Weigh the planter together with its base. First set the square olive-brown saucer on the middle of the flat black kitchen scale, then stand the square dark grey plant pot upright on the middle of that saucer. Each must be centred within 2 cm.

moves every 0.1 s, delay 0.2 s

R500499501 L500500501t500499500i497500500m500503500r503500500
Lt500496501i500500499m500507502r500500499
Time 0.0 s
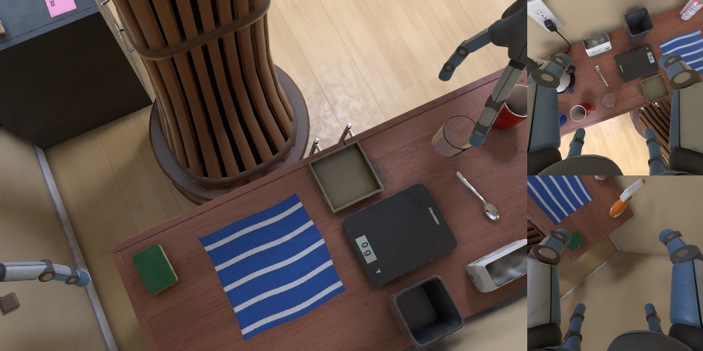C576 R412677239519593468418497442196t500390679i609500679m500609679r391500679e322656316 L602688328506591458435471430196t500610679i610500679m500390679r390500679e624689435

Lt500479506i499500499m500514504r501500499
Lt500479507i498500500m500514504r502500500
Lt500479505i496500500m500514503r504500500
Lt500476503i496500501m500514503r504500501
Lt500472500i496500500m500514502r504500500
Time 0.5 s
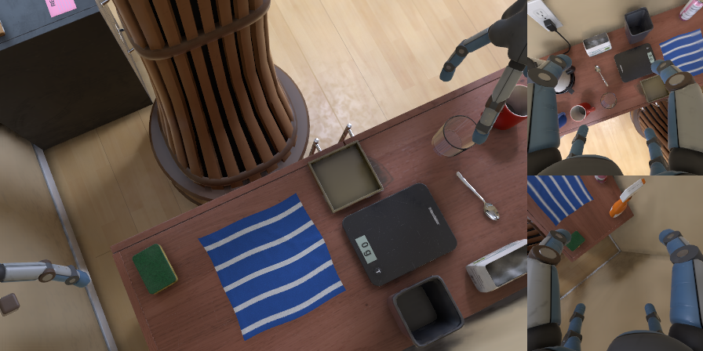C576 R412677239519593468418497442196t500390679i609500679m500609679r391500679e322656316 L602688328506591458435472430170t500592684i607500678m500403682r393500678e624689435

Lt500472498i496500500m500514501r504500500
Lt500473495i496500500m500514501r504500500
Lt500474493i495500500m500514500r505500500
Lt500475491i495500500m500514500r505500500
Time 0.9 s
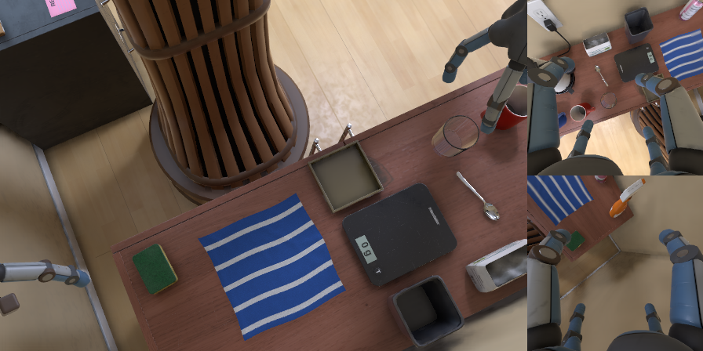C576 R412677239519593468418497442196t500390679i609500679m500609679r391500679e322656316 L602688328506591458435472430120t500559686i602500679m500420685r398500679e624689435

Lt500476489i496500500m500513500r504500500
Lt500478488m500511500
Lt500482491i499500500m500511500r501500500
Lt500486493m500511499
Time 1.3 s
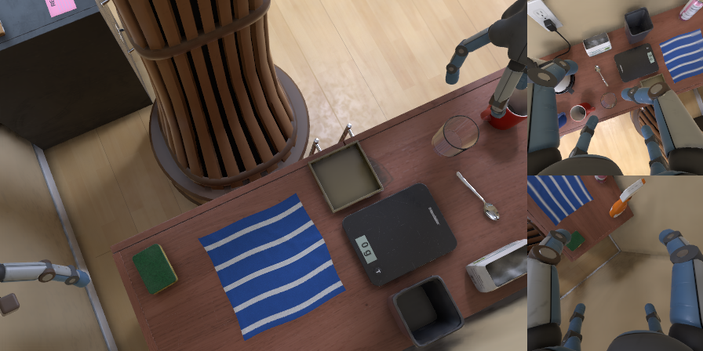C576 R412677239519593468418497442196t500390679i609500679m500609679r391500679e322656316 L602688328506591458435472430070t500526675i596500679m500437685r404500679e624689435

L500499502t500487494m500510499
Lt500488493m500510499
L500499502t500488493m500509499
L500499502t500488492m500509499
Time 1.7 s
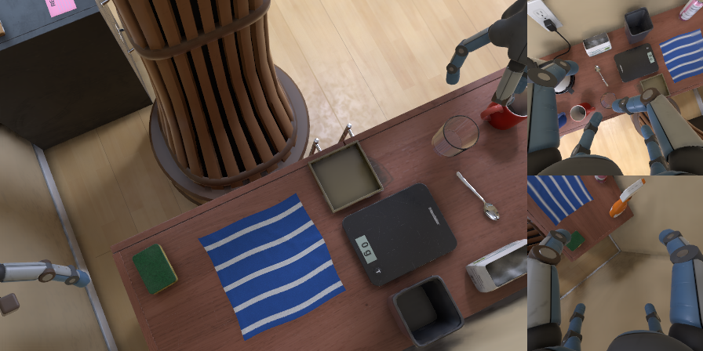C576 R412677239519593468418497442196t500390679i609500679m500609679r391500679e322656316 L602688328506591458435471430035t500504664i595500679m500450685r405500679e624689435

Lt500489492m500509499
Lt500489492m500509499
L498501499t500487484m500509498e502497499
L492508491t500487484m500509498e507489499
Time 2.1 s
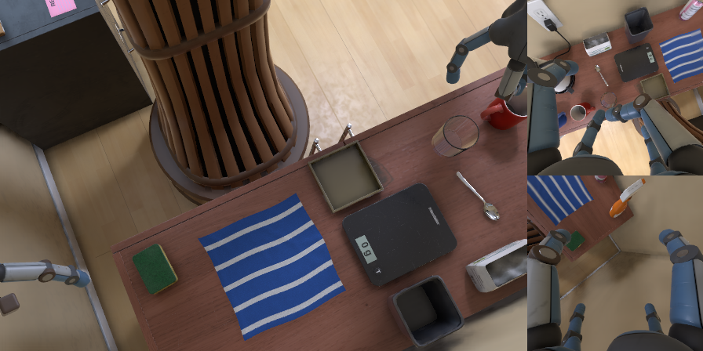C576 R412677239519593468418497442196t500390679i609500679m500609679r391500679e322656316 L602688329506591458435472430008t500488655i595500679m500461683r405500679e624689435

L486515483500501500500t500488484m500509498e509489492
L483516481501506497500t500491487m500509498e508496485
L482516482501510495500t500495490m500509497e505500480
L483515483501513493500t500497493m500506498e505499482
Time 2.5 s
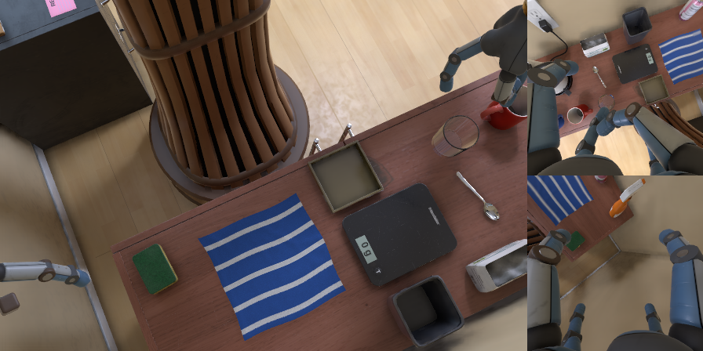C576 R412676239519593468418497442196t500390679i609500679m500609679r391500679e322656316 L599691325505591459435472430000t500472636i595500679m500471681r405500679e627686434

L484515485501516492500t500499495
L484515486502517492500t500499495
L485515487502516492500
L485516488502516492500t500500499
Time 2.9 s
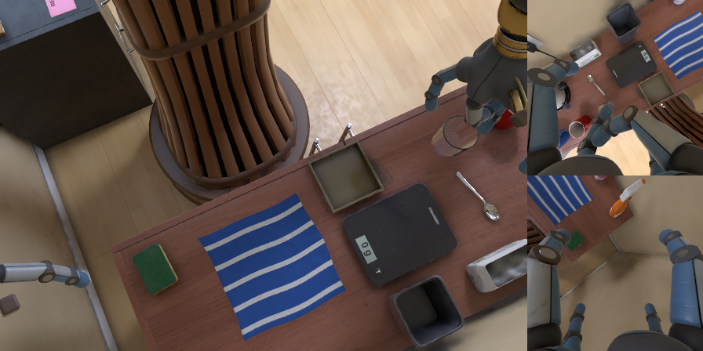C576 R412677238519593468418497442196t500390679i609500679m500609679r391500679e322656316 L592699316507591460420481443000t500466625i595500679m500480679r405500679e629685426

L484516488502516492500e507493483
L484517489501516492500e505492483
L484518491501516492500e504493484
L484518492502516492500
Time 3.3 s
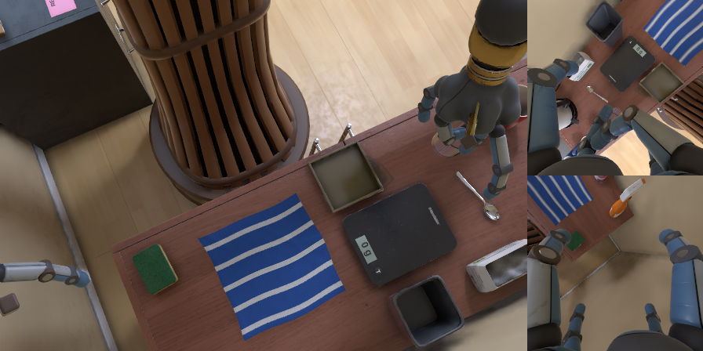C576 R412677239519593468418497442196t500390679i609500679m500609679r391500679e322656316 L585706310508592461407494465000t500466622i595500679m500480679r405500679e632682417

R500499502 L484518493502517492500
L483519494502517492500t500500501
L483519496502516492500t500499500
L484519498502516492500t500500499e503493483
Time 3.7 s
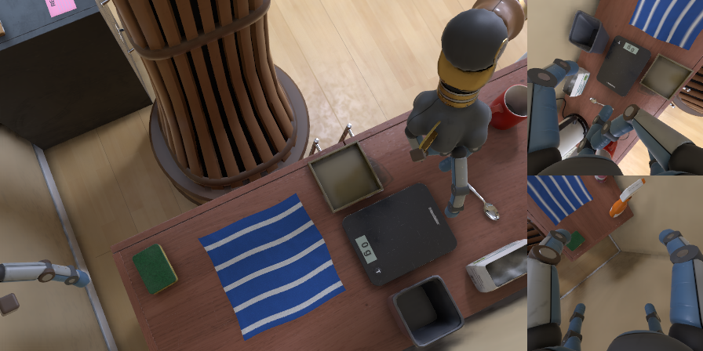C576 R412677239519593468418497442196t500390679i609500679m500609679r391500679e322656316 L578714306511592462401507489000t500466622i595500679m500480679r405500679e634680410

L484520499502516492500t500500499e503492484
L484521500502516492500e503493484
L484520502502516492500
L484520504502516492500
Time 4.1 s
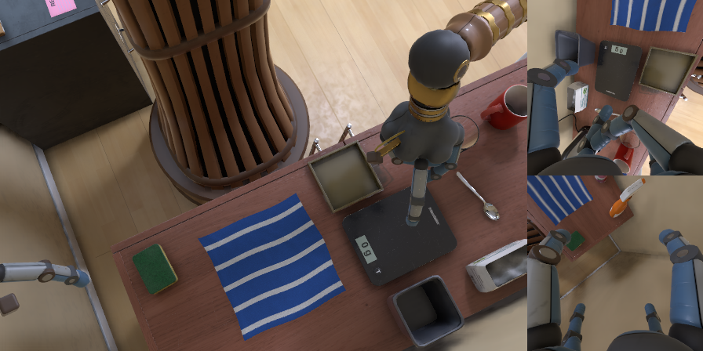C576 R412677239519593468418497442196t500390679i609500679m500609679r391500679e322656316 L571723304513592462403520515000t500466621i595500679m500480679r405500679e635677402

L484520505502516492500t500500501
L485521507502516492500
L485521508502516492500e498501488
L486520509502516492500t500500499e498502489
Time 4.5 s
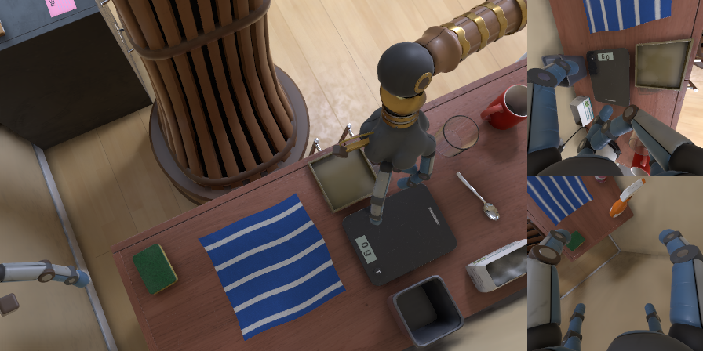C576 R412677239519593468418497442196t500390679i609500679m500609679r391500679e322656316 L564733305516591462413531538000t500466622i595500679m500480679r405500679e635675395

L486520511503516492500
L487520512503516492500
L487519512502516493500
L488518513502516493500t500500501
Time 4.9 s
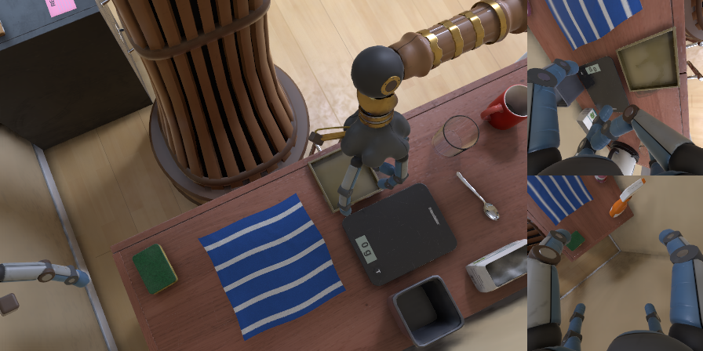C576 R412677239519593468418497442196t500390679i609500679m500609679r391500679e322656316 L557742308518590461430540559000t500466621i595500679m500480679r405500679e634675388

L489517513502515493500e498494482
L490515512502512494500e497495481
L492513511502510495500
L493512510501506497500
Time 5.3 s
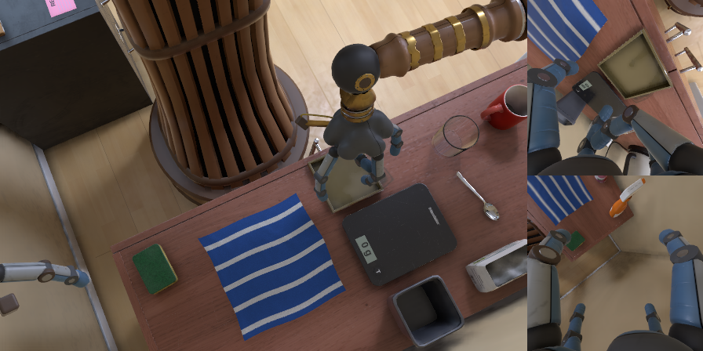C576 R412677239519593468418497442196t500390679i609500679m500609679r391500679e322656316 L552751313519589459451545575000t500466622i595500679m500480679r405500679e633673381

L493511509501503499500
L496506506
L499501502500500500500t500500501
Lt500500499
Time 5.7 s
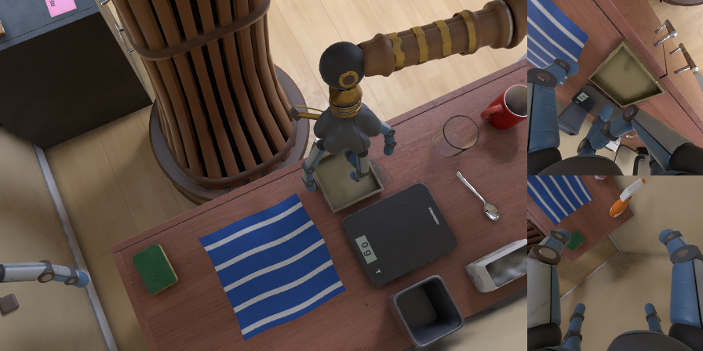C576 R412677238519593468418497442196t500390679i609500679m500609679r391500679e322656316 L548756317519589459462545581000t500465622i595500679m500480679r405500679e632674377

Lt500500499
L501502501
L501510501
L501518500
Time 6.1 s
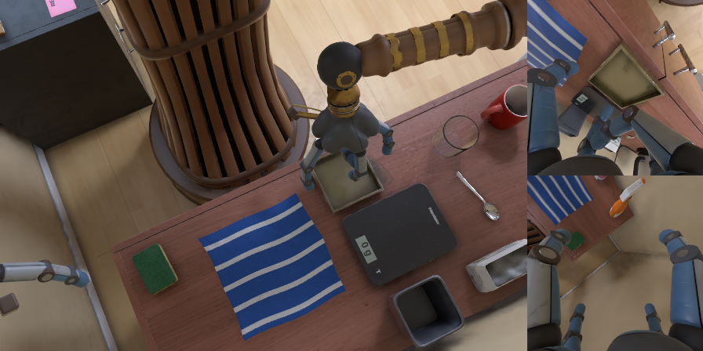C576 R412677239519593468418497442196t500390679i609500679m500609679r391500679e322656316 L548757317519589459462545581000t500465622i595500679m500480679r405500679e631674377

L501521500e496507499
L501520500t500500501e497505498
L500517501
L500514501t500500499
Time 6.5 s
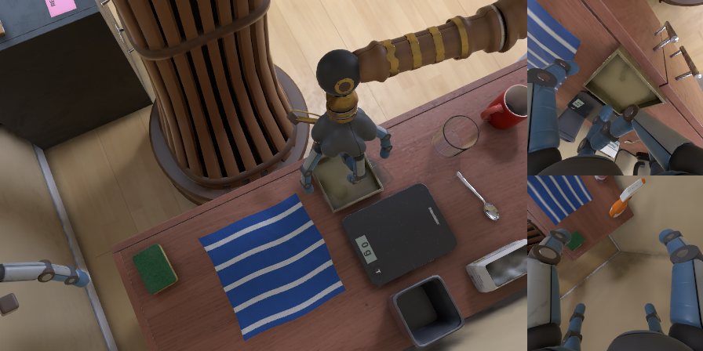C576 R412677239519593468418497442196t500390679i609500679m500609679r391500679e322656316 L548763316519589459462545581000t500466622i595500679m500480679r405500679e630677377

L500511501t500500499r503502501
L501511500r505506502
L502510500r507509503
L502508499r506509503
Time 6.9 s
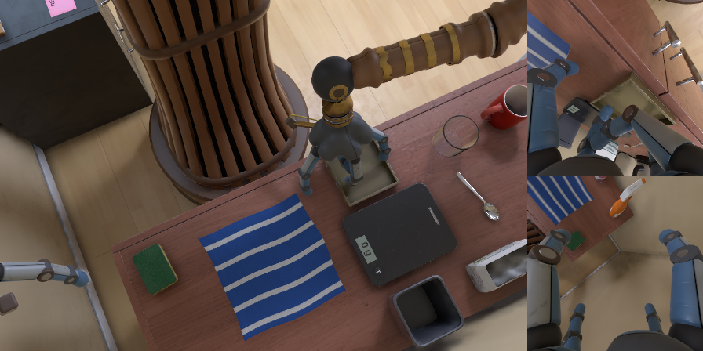C576 R412677239519593468418497442196t500390679i609500679m500609679r391500679e322656316 L548769317522589460463546581000t500466621i595500679m500480679r403495677e628680376

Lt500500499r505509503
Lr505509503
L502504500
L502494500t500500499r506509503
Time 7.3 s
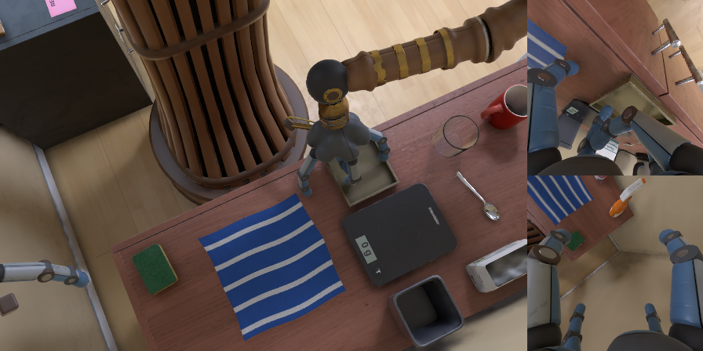C576 R412677238519593468418497442196t500390679i609500679m500609679r391500679e322656316 L548769317524589461464546581000t500466621i595500679m500480679r403495678e627681374

L505484501r507509503e513482514
L513480506498500505500r508509501e517476519
L520483509r501500499e518475523
L520497510r497496498e514482523
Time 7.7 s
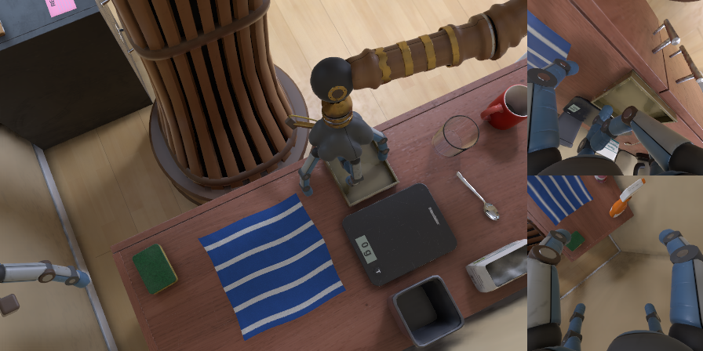C576 R412677238519593468418497442196t500390679i609500679m500609679r391500679e322656316 L549766316522589460463545581000t500466620i595500679m500480679r407503681e629678375

R500499502 L516511508499499501500r495494498e507493518
L509518505t500500501e501502510
L503518502t500500502
L501513501
